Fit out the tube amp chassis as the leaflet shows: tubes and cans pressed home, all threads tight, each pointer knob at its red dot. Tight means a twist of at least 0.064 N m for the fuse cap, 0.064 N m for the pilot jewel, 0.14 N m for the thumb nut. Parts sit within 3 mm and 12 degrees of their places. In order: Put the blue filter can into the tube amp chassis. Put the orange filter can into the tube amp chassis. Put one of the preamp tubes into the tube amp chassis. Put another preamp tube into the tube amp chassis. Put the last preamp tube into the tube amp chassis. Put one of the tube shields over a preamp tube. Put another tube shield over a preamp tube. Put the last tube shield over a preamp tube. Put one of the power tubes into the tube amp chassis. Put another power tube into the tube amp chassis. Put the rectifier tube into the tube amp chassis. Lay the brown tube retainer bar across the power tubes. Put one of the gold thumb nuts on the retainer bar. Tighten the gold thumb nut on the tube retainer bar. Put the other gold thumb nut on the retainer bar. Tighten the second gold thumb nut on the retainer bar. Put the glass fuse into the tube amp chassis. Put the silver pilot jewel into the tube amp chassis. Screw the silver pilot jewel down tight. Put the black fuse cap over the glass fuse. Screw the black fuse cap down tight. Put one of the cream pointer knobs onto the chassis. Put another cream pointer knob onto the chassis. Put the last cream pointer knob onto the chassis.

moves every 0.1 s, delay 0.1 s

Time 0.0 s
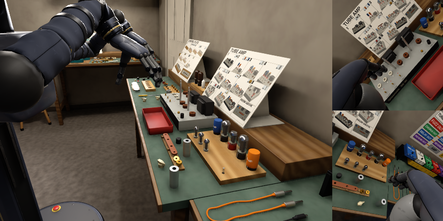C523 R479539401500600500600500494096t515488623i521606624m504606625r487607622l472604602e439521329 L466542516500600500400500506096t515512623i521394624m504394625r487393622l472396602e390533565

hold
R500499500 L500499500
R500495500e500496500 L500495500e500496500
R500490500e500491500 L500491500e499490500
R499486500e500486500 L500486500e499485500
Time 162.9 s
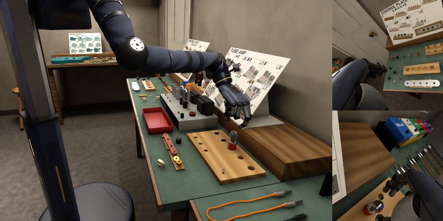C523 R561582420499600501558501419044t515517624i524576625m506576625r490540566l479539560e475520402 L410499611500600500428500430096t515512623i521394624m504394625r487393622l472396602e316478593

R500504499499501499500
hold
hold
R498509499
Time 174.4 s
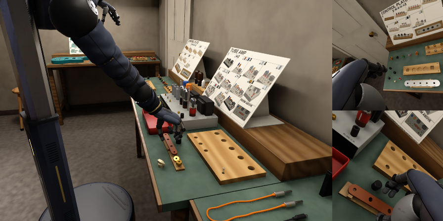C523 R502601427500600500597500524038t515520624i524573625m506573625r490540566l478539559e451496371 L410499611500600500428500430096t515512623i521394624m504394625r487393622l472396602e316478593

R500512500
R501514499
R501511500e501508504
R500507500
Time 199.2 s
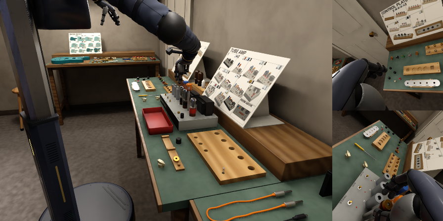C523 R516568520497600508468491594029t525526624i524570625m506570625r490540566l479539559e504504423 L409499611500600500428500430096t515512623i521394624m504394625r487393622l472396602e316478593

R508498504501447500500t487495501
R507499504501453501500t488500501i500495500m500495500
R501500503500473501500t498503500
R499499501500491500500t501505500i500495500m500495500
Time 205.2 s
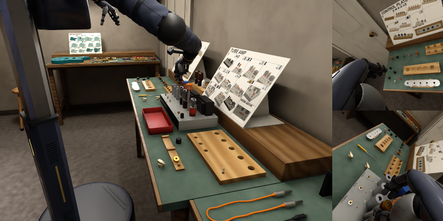C523 R516568520496600508463491593028t525526624i524570626m506569625r490540566l479540560e503504422 L409499611500600500428500430096t515512623i521394624m504394625r487393622l472396602e316478593

R508498503502447500500t487495501
R505500503501451501500t493501501i500494500m500495500
R501499502500470501500t500503501
R499498501t502505500i500494500m500495500
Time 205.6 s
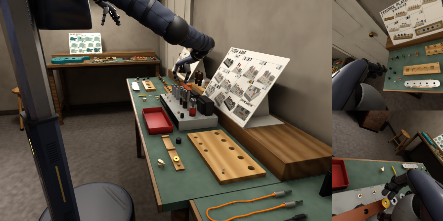C523 R519568521491599506413489548027t513525624i524567626m506567625r490540566l479540560e506505443 L410499611500600500428500430096t515512623i521394624m504394625r487393622l472396602e316478593

Rt502506500i500494500m500495500
Rt501505500i500494500m500495500
Rt500502500i500494500m500495500
Rt500499500i500494500m500495500
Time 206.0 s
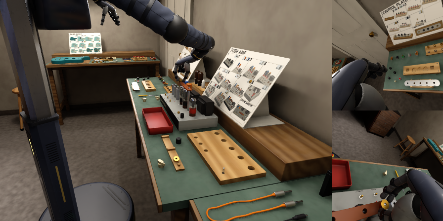C523 R518567521491599505411489544016t515530625i524560626m506561626r490540566l479540560e507505447 L409499611500600500428500430096t515512623i521394624m504394625r487393622l472396602e316478593

Rt500503499i500498499m500498499
Rt501510497i499496498m500496498r500500499l500500499
Rt502517495i498493497m499495497r500500497l500500497
R500500499500507500500t502520494i498491497m499493497
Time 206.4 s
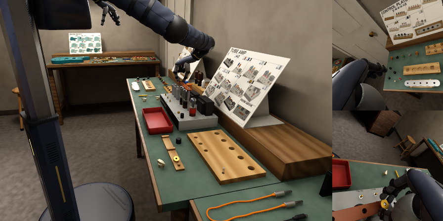C523 R518567521491599505411489544013t515531624i524558626m507560625r490540566l479540559e507505447 L410499611500600500428500430096t515512623i521394624m504394625r487393622l472396602e316478593

R500500499500527500500t502518495r500500497
R499500499500545500500r500500497l501501498
R499500499500550499500m500492497l501501498e492498445
R500501499500549499500m500492496r500500497l501501498
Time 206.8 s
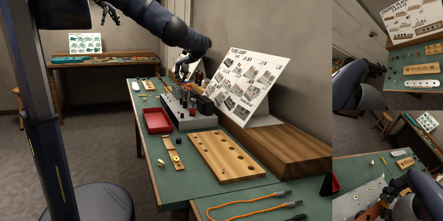C523 R518568521494600507439490579011t514533624i524558626m506560626r490540562l479540556e505506434 L410499611500600500428500430096t515512623i521394624m504394625r487393622l472396602e316478593

R500501500501544500500m500491496r500500497l500500498
R499501500501539500500e490502473
R499500500501537500500i498490496r500501497l500500498e481516481
R499500500501537500500e474526488
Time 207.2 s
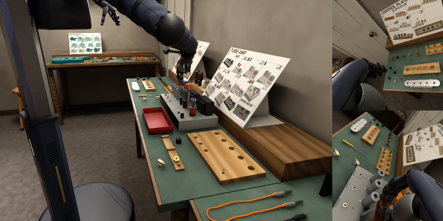C523 R518568521500600509496491599011t514533624i524558626m506560625r490540559l479540554e502504419 L410499611500600500428500430096t515512623i521394624m504394625r487393622l472396602e316478593

R499500500501538500500
R499500501500539500500i497491497r499501499l500501498
R499501501500545500500
R500500501500552499500
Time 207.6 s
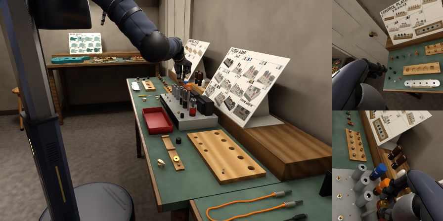C523 R518567521505599509550490586011t514533624i524558625m506560626r490541557l478541551e490517416 L410499611500600500428500430096t515512623i521394624m504394625r487393622l472396602e316478593

R500500500499556499500t504516495r500502499
R500500500499557500500
R501501500499557500500
R500501500499557500500e477512568
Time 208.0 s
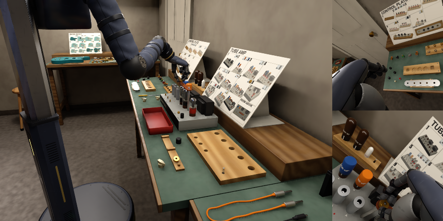C523 R518567522510599504597490523011t515532624i524558626m506560625r490543556l478542551e470535433 L410499611500600500428500430096t515512623i521394624m504394625r487393622l472396602e316478593

R500500500498557500500
R500500500498555500500t502514496i498491497m500493497e490494568
R499500500499538500500t500506499i499496499m500498499
R499500500499516500500t499500500i500501500m500501500
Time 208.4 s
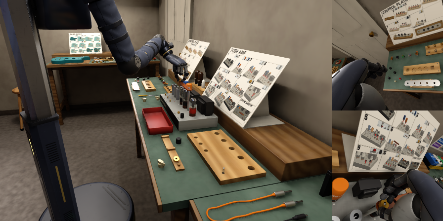C523 R518567522509599495584490446012t516532624i524558626m506559625r490543556l478542551e462537461 L410499611500600500428500430096t515512623i521394624m504394625r487393622l472396602e316478593

R499500499t500498500i500502500m500502500
Rt500497500i500503500m500503500
Rt500496500i500504500m500504500
Rt500492499i500511499m500508500r500498504l500499503
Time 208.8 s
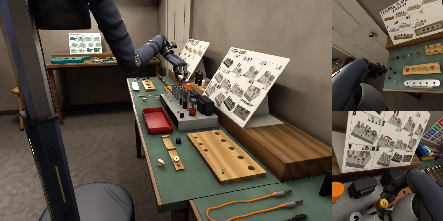C523 R518567521509599494580489441018t515529625i524562626m506562625r490543556l478542551e461536466 L410499611500600500428500430096t515512623i521394624m504394625r487393622l472396602e316478593

Rt500494500i500509499r500499503
Rt500497500i500506500r500498507l501498506
Ri500501500r500500504l500499503
Rr500500504
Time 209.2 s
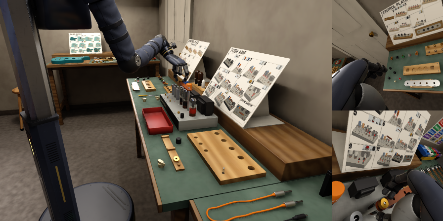C523 R518567521509599494580489441032t515523625i524571626m506569625r490541561l478540555e461536466 L410499611500600500428500430096t515512623i521394624m504394625r487393622l472396602e316478593

Rr500500502l500500502
Rr500500502
hold
Rr500499501l501500502
R500500500500498500500r500499501
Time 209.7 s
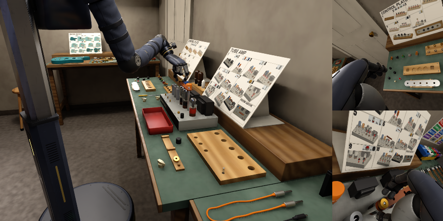C523 R518567521509599494580489441031t515523625i524570625m506570625r490541564l478540558e461536466 L410499611500600500428500430096t515512623i521394624m504394625r487393622l472396602e316478593

R500500499500481500500
R500501499500460500500r500500501
R500501498500448500500r500500501e516503435
R500500498501444500500
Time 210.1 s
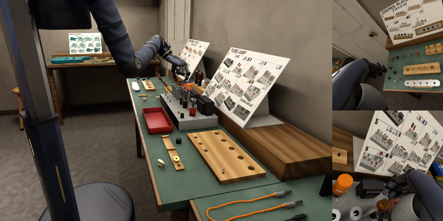C523 R518568522510599497596489475031t515523625i524570625m506570625r490541566l479539559e462538457 L410499612500600500428500430096t515512623i521394624m504394625r487393622l472396602e316478593

R500500498501443501500
R500500499500443501500e536475436
R500499500500443500500
R500499500501444500500
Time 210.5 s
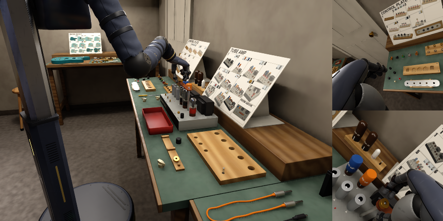C523 R518568521509600504583490555031t515523625i524570625m506570625r490540566l479539559e475532429 L410499611500600500428500430096t515512623i521394624m504394625r487393622l472396602e316478593

R500499499502450501500
R501499498501457501500
R502499498501462501500
R503499499501464501500
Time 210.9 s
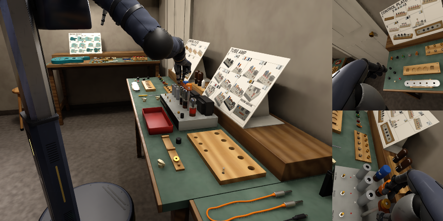C523 R517568521504600509528490596031t515523625i524570625m506570625r490540566l479539559e493514416 L410499611500600500428500430096t515512623i521394624m504394625r487393622l472396602e316478593

R504499500501465501500
R505499500501465500500
R505499500500461500500t494501499
R506499501500456500500t490501499
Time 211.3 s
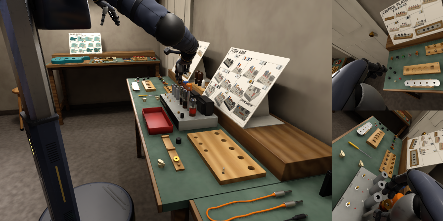C523 R517568521498600509476490597030t524524625i524570625m506570625r490540566l479539559e502505419 L409499611500600500428500430096t515512623i521394624m504394625r487393622l472396602e316478593

R507499502501451500500t488499500
R508499503501446500500t487496501
R506499504501452501500t490500501i500495500m500495500
R502500503500473501500t498502501
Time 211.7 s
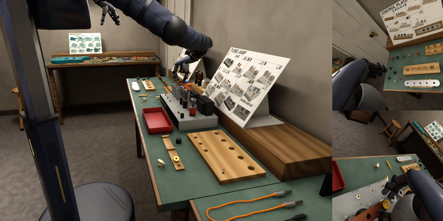C523 R518567521492599506418490557029t515526624i524570625m506569625r490540566l479539559e506506438 L410499611500600500428500430096t515512623i521394624m504394625r487393622l472396602e316478593

Rt500505500i500495500m500495500
R498498498500498500500t501505500i500494500m500495500
Rt501505500i500495500m500495500
Rt501500500i500494500m500495500
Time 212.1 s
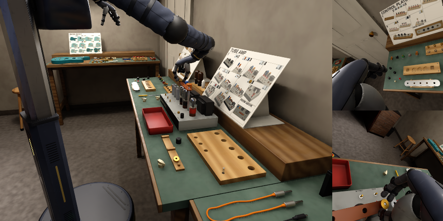C523 R518567521491599505411489544018t514529625i524563626m506563626r490540566l479539559e506505447 L410499611500600500428500430096t515512623i521394624m504394625r487393622l472396602e316478593

Ri500494500m500494500
Ri500494500m500499500
R500500500499509500500t500502500i500497500m500498499
R500501499499530500500t500509498i499497499m500496498r500500499
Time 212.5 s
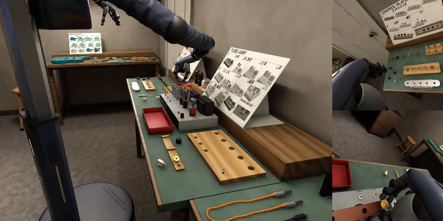C523 R518567521490599505411489545015t515528625i524557626m506560626r490540566l479539559e506505447 L410499611500600500428500430096t515512623i521394624m504394625r487393622l472396602e316478593

R501501498500547499500t501515496i498495498m499493497r500500497l500500497
R500501497501551499500t503520493i498492496m499492496e492499443
R499500498501550500500t506519494m499491496r500500497
R498500498501545501500t508516495i498490496r500500497l501501498
